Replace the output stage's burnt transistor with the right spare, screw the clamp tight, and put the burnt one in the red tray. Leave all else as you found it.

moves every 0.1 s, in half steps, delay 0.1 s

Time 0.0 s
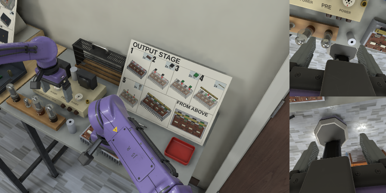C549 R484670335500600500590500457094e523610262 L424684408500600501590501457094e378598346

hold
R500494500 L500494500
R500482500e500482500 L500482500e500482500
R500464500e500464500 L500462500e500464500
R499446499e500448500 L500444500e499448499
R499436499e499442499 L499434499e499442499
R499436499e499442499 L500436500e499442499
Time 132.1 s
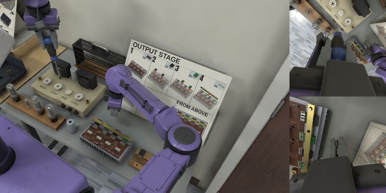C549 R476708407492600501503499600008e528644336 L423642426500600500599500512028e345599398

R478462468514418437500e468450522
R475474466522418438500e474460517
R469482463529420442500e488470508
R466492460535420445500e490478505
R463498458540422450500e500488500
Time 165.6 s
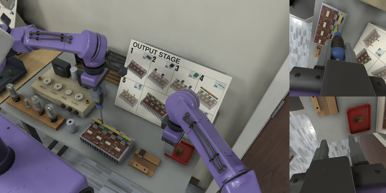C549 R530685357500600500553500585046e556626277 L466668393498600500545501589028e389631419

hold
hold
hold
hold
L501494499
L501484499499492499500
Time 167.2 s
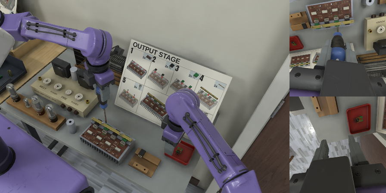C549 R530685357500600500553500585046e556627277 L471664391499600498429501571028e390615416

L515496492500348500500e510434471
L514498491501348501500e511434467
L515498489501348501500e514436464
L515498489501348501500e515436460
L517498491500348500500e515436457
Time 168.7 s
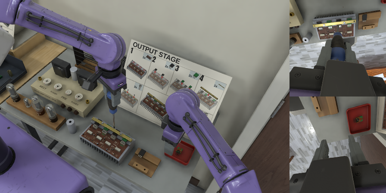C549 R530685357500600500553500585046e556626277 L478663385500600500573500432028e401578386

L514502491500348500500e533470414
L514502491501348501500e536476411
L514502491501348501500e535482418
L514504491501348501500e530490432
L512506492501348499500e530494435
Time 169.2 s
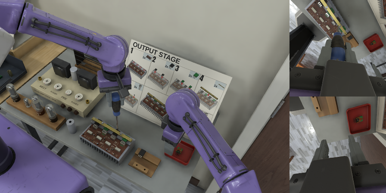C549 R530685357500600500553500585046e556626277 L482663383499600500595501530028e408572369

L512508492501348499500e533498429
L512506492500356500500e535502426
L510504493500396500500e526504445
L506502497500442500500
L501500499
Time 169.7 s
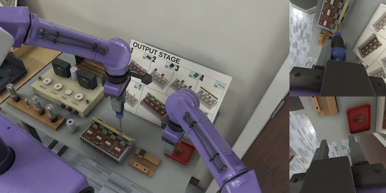C549 R530685357500600500553500585046e556626277 L485665381499600499526501596028e414571356

hold
L499498501500498500500
L500498500
hold
hold
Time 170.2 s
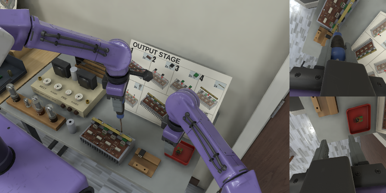C549 R530685357500600500553500585046e556626277 L485665381499600499517501599028e415571354

L499502499500498503500
L497504500500496506500e505504510
L497510500e504504517
L500514500500506503500e501504525
L499512501500546500500e493502537
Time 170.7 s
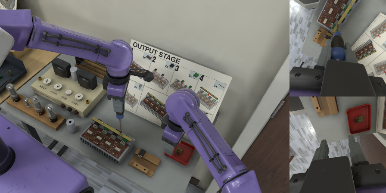C549 R530685357500600500553500585046e556627277 L485665381497600499515501599028e415572355

L499506501500592500500e485502554
L497502500500628500500e477504569
L499502501500646500500e475510580
L499500501500650500500e474514582
L499500501497652500500e474520585
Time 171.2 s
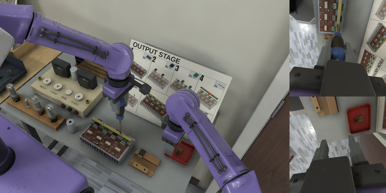C549 R530685357500600500553500585046e556626277 L485667381498600502567500574028e412572366

L499500501497652500500e475526586
L500500500497652500500e477534587
L500500500497652500500e481536580
L500500500497652500500
L500500500497652500500
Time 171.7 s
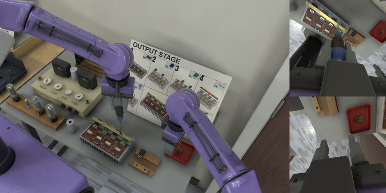C549 R530685357500600500553500585046e556626277 L484667381500600503597501477028e407577382

L499500499497652500500e486550571
L499500499499652501500e489558571
L497500500499652501500e490562570
L497500500499652501500e495564564
L499500501499652501500e497564557
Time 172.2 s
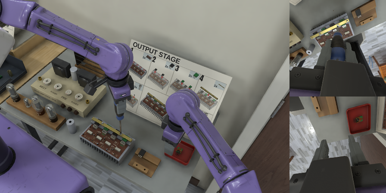C549 R530685357500600500553500585046e556627277 L484667382502600502528501404028e405587396

L497500500499652501500e501566550
L499500501500652503500e503566544
L499500501501652501500e506566538
L499500501501652501500e508564535
L499500501500652500500e507564531
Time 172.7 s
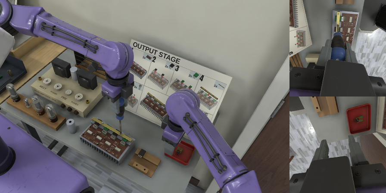C549 R530685357500600500553500585046e556627277 L484667382502600499430500429028e404600406

L499500501500652500500e508564527
L499500501501652499500e509564522
L500500500501652499500e511564521
L501500501501652499500e512564517
L501500501501652499500e513566515
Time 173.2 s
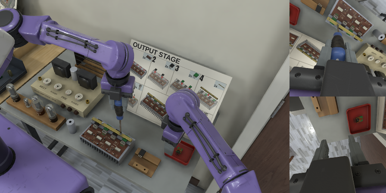C549 R530685357500600500553500585046e556627277 L485667382500600498404501526028e406613412

L501500501501652499500e515566511
L501500501500652497500e513568509
L500502500500654497500e514568505
L500502500499654499500e514568502
L500502500499652499500e514568499
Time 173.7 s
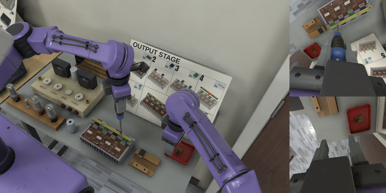C549 R530685357500600500553500585046e556626277 L485667382499600499476501597028e409626414

L501502499499644499500e515566495
L501500499499604499500
L501500499499560499500
hold
hold
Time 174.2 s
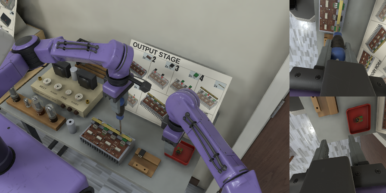C549 R530685357500600500553500585046e556626277 L485667381498600500558501581028e412637414

hold
hold
L500490497
L500482500499492499500
L500480500500450500500
L499488501500402500500e489448503
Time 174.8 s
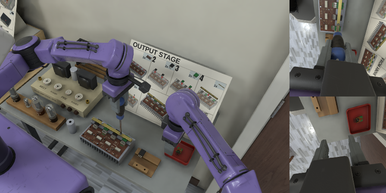C549 R530685357500600500553500585046e556626277 L485666381499600499560501580028e412636414

L500494500501364501500e485438502
L500498500501348499500e482434499
L500500500500342500500e481430496
L499498501500340500500e481428494
L497498500500340500500e484428491
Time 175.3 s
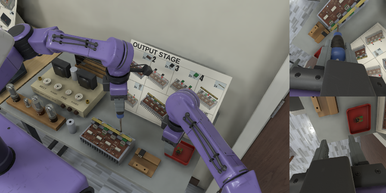C549 R530685357500600500553500585046e556627277 L486665382499600499480501598028e409625414

L497498500501340501500e485430486
L499498499501340501500e488430481
L500498500500340500500e489430476
L500498500500340500500e489430474
L500498500500340500500e490430469
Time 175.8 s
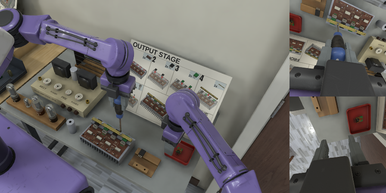C549 R530685357500600500553500585046e556627277 L485664382500600499403500526028e406611411

L500498500500340500500e494430465
L500498500500340500500e496430461
L500498500500340500500e497432456
L499500501499340501500e498434452
L499500501499340501500e501436446
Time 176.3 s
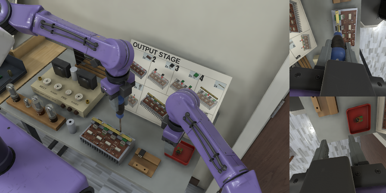C549 R530685357500600500553500585046e556626277 L484664383501600499434500425028e404596404

L499498501500340500500e503436443
L500498500501340501500e506438437
L500498500501340501500e507442433
L500500500500340500500e510446427
L500498500500340500500e511450423
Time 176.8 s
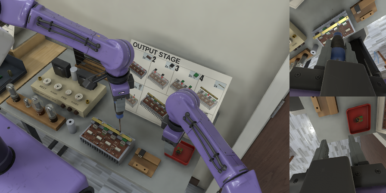C549 R530685357500600500553500585046e556626277 L484665382500600500538500408028e405584392

L500498500500340500500e515454419
L500498500500340500500e518458416
L500498500500338500500e519464414
L500500500501340501500e521470413
L500500503501340501500e524478416
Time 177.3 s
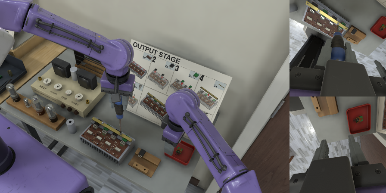C549 R530685357500600500553500585046e556626277 L484665381499600500600501494028e408575376

L500500503501340501500e520486431
L501498501500340500500e519490436
L500498500500348500500e519494436
L500500500500390500500e515496448
Le510498468
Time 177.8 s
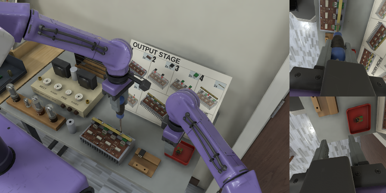C549 R530685357500600500553500585046e556626277 L485665381499600499550501587028e412571362

L500500500501476501500
hold
hold
hold
hold
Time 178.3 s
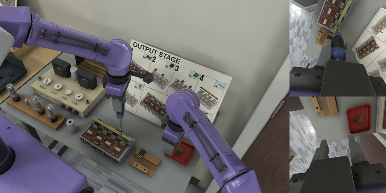C549 R530685357500600500553500585046e556626277 L485665381498600499525501597028e414571357

L500498500
L503498500500500503500
L503504500
L500512500500508503500
L499514499500548500500
L499510499500596500500e485504552
L499502499500636500500e476506573
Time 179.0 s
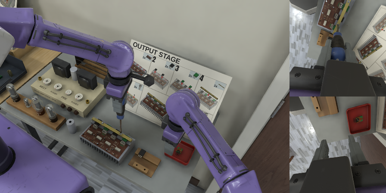C549 R530685357500600500553500585046e556626277 L486666381497600500536501593028e415572358

L499500499500652500500e472512583
L499500501499658499500
L497500500499658499500
L500500500499660499500e474530587
L499498499499660499500e475536589
